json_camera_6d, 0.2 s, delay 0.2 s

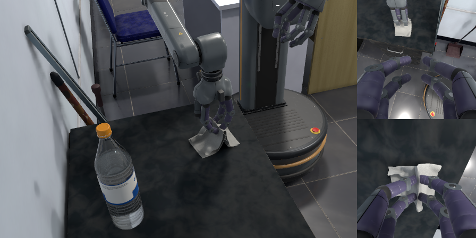R 114 18 1181, 10 79 61, 90 -33 28, 0, tips 22 -6 176, 22 12 176, -22 10 176, -22 -7 176. L 346 -264 1217, -45 82 35, -40 -54 75, 23, tips 22 21 176, 22 -21 176, -22 -21 176, -22 21 176. Camera 817, -10 -78 -62
{"right": {"position": [0.114, 0.018, 1.181], "rotation": [-0.421, -0.522, 0.741, 0.902, -0.328, 0.281], "gripper": 0.000, "thumb": [0.022, -0.006, 0.176], "index": [0.022, 0.012, 0.176], "middle": [-0.022, 0.010, 0.176], "ring": [-0.022, -0.007, 0.176]}, "left": {"position": [0.346, -0.264, 1.217], "rotation": [-0.801, -0.197, -0.566, -0.395, -0.536, 0.746], "gripper": 0.023, "thumb": [0.022, 0.021, 0.176], "index": [0.022, -0.021, 0.176], "middle": [-0.022, -0.021, 0.176], "ring": [-0.022, 0.021, 0.176]}}

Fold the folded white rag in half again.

{"right": {"position": [0.130, -0.039, 1.175], "rotation": [-0.421, -0.527, 0.738, 0.902, -0.330, 0.280], "gripper": 0.000, "thumb": [0.022, 0.028, 0.154], "index": [0.022, -0.035, 0.144], "middle": [-0.022, -0.038, 0.143], "ring": [-0.022, 0.040, 0.142]}, "left": {"position": [0.346, -0.264, 1.217], "rotation": [-0.800, -0.197, -0.566, -0.396, -0.536, 0.746], "gripper": 0.023, "thumb": [0.022, 0.021, 0.176], "index": [0.022, -0.021, 0.176], "middle": [-0.022, -0.021, 0.176], "ring": [-0.022, 0.021, 0.176]}}
